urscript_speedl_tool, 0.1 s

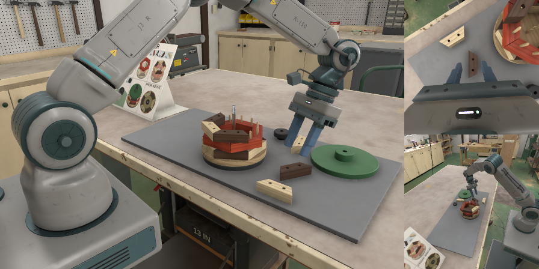R 214 334 656, -37 92 -15, -39 -1 92, 46. Base. Camera 426, -1 41 91, 100 4 0

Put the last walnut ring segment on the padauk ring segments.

speedl(in_tool([-0.006, 0.002, 0.013, 0.00, 0.05, 0.14]), a=5)
rq_move(148)
set_base([0.000, 0.000, 0.00])
